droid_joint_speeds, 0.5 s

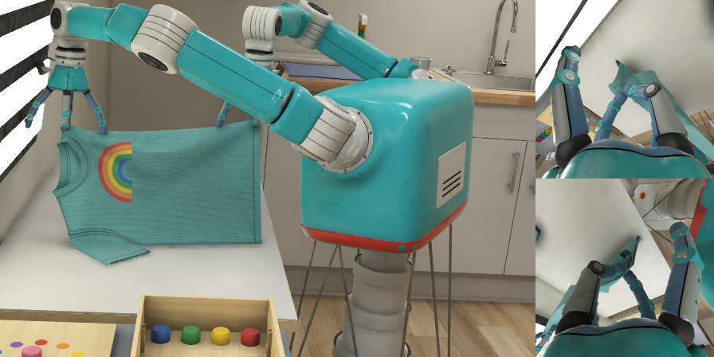R joints 123 17 -70 91 115 -92 -31, 298 88 993, 2 -2 -100, -67 74 -3, 0, tips 0 -7 120, 75 0 122, 0 6 119, -75 0 122. L joints 117 58 -111 62 -60 87 -31, 584 354 976, 1 6 -100, 63 -78 -3, 0, tips 0 7 120, 75 0 122, 0 -4 119, -75 0 122. Torso joints 310. Base. Camera -499 1511 1343, 45 -85 -28, -87 -49 8

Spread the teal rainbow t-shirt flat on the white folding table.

[-0.04, 0.01, 0.01, 0.06, -0.03, 0.04, 0.06, 1.00, 0.000, 0.000, 0.000, 0.000, 0.000, 0.000, 0.000, 0.000, 0.000, 0.000, 0.000, 0.000, 0.00, -0.03, -0.01, 0.16, -0.07, -0.07, 0.01, 1.00, 0.000, 0.000, 0.000, 0.000, 0.000, 0.000, 0.000, 0.000, 0.000, 0.000, 0.000, 0.000, -0.001, 0.000, 0.000, 0.000]
